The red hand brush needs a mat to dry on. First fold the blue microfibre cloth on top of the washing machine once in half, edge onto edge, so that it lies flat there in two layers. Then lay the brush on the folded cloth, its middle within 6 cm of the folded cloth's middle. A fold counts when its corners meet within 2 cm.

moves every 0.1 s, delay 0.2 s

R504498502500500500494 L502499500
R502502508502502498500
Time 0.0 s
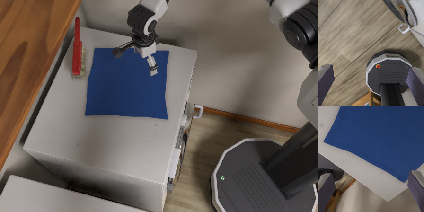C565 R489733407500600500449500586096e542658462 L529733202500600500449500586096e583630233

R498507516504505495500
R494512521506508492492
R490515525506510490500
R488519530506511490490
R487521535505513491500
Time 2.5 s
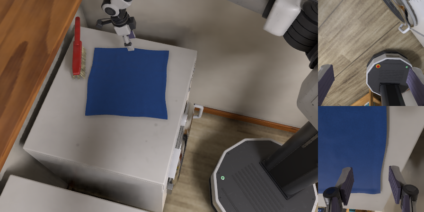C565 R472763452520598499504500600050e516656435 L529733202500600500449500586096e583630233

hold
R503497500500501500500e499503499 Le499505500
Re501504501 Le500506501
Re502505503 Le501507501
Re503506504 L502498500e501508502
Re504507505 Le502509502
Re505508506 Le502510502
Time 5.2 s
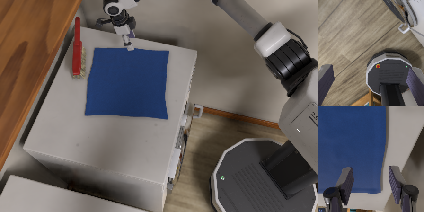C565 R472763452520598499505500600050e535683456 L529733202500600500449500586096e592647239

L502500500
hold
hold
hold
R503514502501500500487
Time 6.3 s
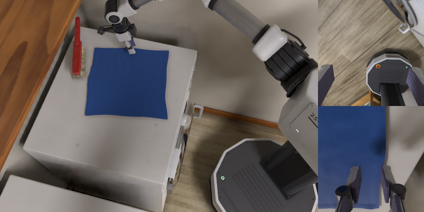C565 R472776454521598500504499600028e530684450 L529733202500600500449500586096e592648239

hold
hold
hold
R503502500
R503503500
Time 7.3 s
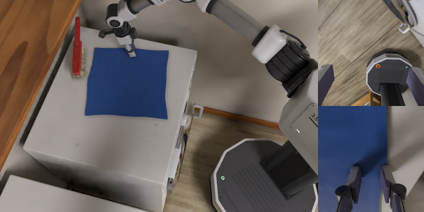C565 R472781454520598500504499600028e527685448 L529733201500600500449500586096e592648239

R503504495500500499490
R502504496500500499491
R502504496
R503503496499500500495
R503503497499500500495
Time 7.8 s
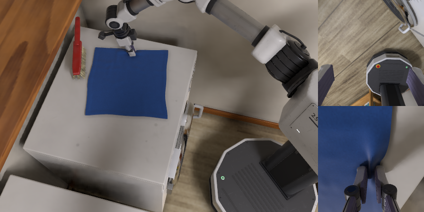C565 R471781453521598500504499600010e526685447 L529733202500600500449500586096e592648239

hold
hold
hold
R503503499500500500490
hold
hold
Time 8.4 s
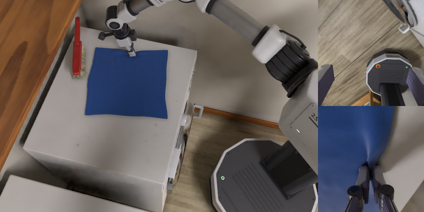C565 R472781452521598500504500600005e526684447 L529733202500600500449500586096e592648239

R502501498
R501491493499501501500
R501480486499501502500
R501471482499500503500
R502467479
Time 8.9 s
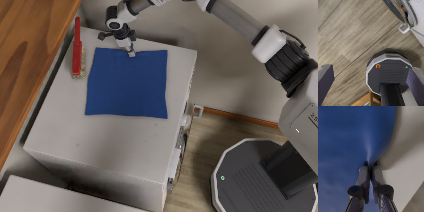C565 R471779450520598499504500600004e527684448 L529733202500600500449500586096e592648239

R501465472500500503500 L503499499
R501463464500500504500
R501465458500500504500
R501469454499500504500
R501479450500500504500
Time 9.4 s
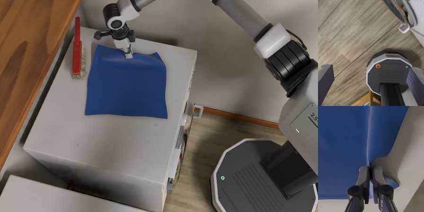C565 R470763436513599499504500600004e534680454 L529733202500600500449500586096e592648239

R501490447500500505500
R501502446500500506500
R500510446499501507500
R500517447499500507500
R501519452500500506500
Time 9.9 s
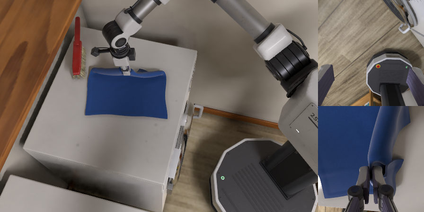C565 R470758411505600501504499600004e530665443 L529733202500600500449500586096e592648239

R502513469
R502505487499500502500
hold
hold
hold
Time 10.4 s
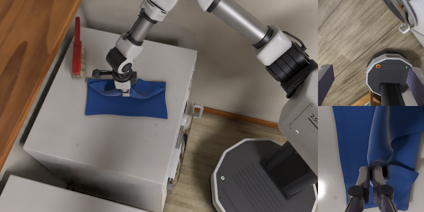C565 R469764395499600501504499600004e522658426 L529733201500600500449500586096e592648239

hold
hold
R500498499
hold
hold
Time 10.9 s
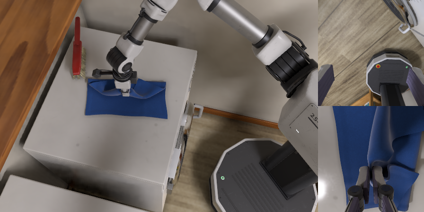C565 R469764395499600501504499600004e522658426 L529733201500600500449500586096e592648239

R502499499
hold
hold
hold
R502507494500500501500
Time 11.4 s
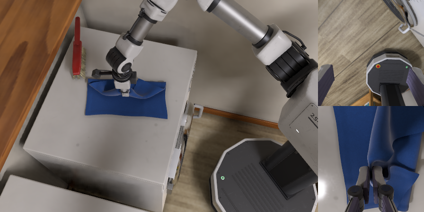C565 R469764395499600501504499600004e522658426 L529733202500600500449500586096e592648239

R501516487
R501520483501500502500
R501520483
R502520483500500502500
R501519484499500502514
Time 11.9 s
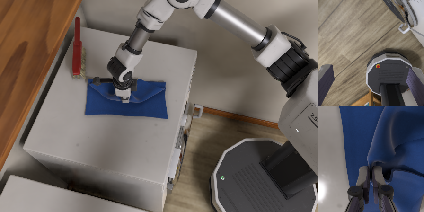C565 R469770390497600502504498600004e518659419 L529733202500600500449500586096e592648239

R501511488499500502512
R501502493500500501524
R502496495
R502492495500500500512
R503477498499499500500
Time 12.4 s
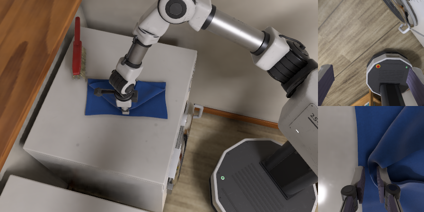C565 R469777384495600502504498600017e514661408 L529733202500600500449500586096e592648239

R504463503499496500496
R507464510500490499500
R510475515500484497500
R510487518500481496500
R510494519501480496500
